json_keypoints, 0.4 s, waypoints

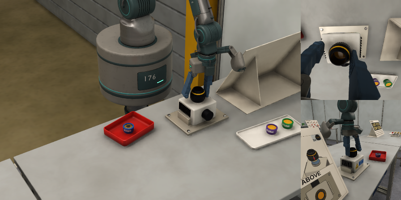R 489 38 110, 0 0 -100, 25 97 0, 69. Base. Camera 1738 -910 1082, -73 42 -54, 50 86 -1
{"arm": {"points": [488.6, 38.5, 230.1, 477.3, -4.8, 110.1, 500.0, 81.3, 110.0]}, "base": [0.0, 0.0, 0.000]}

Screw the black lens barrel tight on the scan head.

{"arm": {"points": [482.9, 36.6, 229.7, 479.0, -3.0, 109.8, 487.2, 75.6, 109.7]}}
